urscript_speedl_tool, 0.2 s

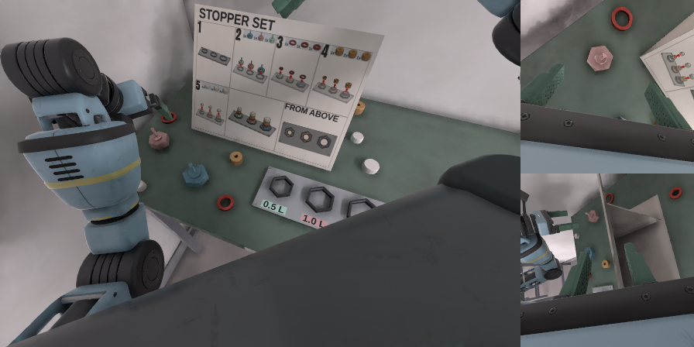R 46 174 518, -74 67 -11, 32 49 81, 46. L -271 336 355, -5 88 48, 94 -12 31, 110. Base. Camera 456, 0 84 54, 100 0 0

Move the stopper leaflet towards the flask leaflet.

speedl(in_tool([-0.030, 0.030, 0.093, 0.00, 0.00, 0.00]), a=5) # right
rq_move(171) # right
speedl(in_tool([0.000, 0.000, 0.000, 0.00, 0.00, 0.00]), a=5) # left
rq_move(0) # left
set_base([0.000, 0.000, 0.00])
